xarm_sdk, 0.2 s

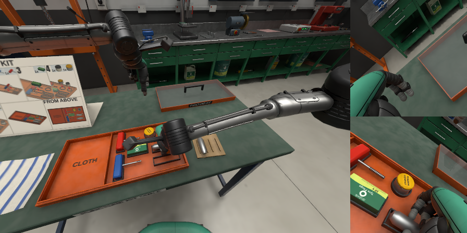R 406 52 864, -2 8 -100, 97 24 0, 9, tips 18 30 107, 18 63 108, 6 45 63, -10 42 56, -22 41 51. L 578 122 1021, 0 1 -100, -98 -17 0, 50, tips 15 -15 124, 24 -79 125, 6 -79 125, -10 -41 66, -21 -39 60. Base. Head 0 34. Camera 161 0 1262, 72 0 -69, 0 -100 0
right.set_servo_cartesian([405.5, 51.6, 864.1, -179.9, -5.0, 104.2])
right.set_gripper_position(77)
right.move_thumb(17.5, 30.3, 106.5)
right.move_index(17.7, 62.6, 107.9)
right.move_middle(6.4, 45.3, 62.7)
right.move_ring(-10.1, 42.5, 56.0)
right.move_little(-21.8, 41.4, 50.8)
left.set_servo_cartesian([577.7, 121.7, 1021.1, -179.9, 0.4, -80.1])
left.set_gripper_position(439)
left.move_thumb(15.2, -14.6, 124.5)
left.move_index(24.1, -79.2, 125.5)
left.move_middle(6.1, -79.3, 125.2)
left.move_ring(-9.8, -40.7, 65.9)
left.move_little(-21.5, -39.3, 59.5)
base.move(0.0, 0.0, 0.0)
head.move(0.1, 34.3)

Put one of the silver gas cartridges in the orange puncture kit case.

right.set_servo_cartesian([406.8, 49.6, 861.7, -179.9, -5.0, 104.2])
right.set_gripper_position(0)
right.move_thumb(17.6, 35.6, 103.9)
right.move_index(19.0, 55.4, 104.6)
right.move_middle(6.4, 45.4, 62.7)
right.move_ring(-10.2, 42.7, 55.8)
right.move_little(-21.4, 41.4, 50.7)
left.set_servo_cartesian([577.7, 121.8, 1021.1, -179.9, 0.4, -80.0])
left.set_gripper_position(438)
left.move_thumb(14.9, -14.4, 124.5)
left.move_index(24.1, -79.5, 125.5)
left.move_middle(6.6, -79.3, 125.3)
left.move_ring(-9.8, -40.7, 66.1)
left.move_little(-21.3, -39.4, 59.2)
head.move(0.1, 34.2)
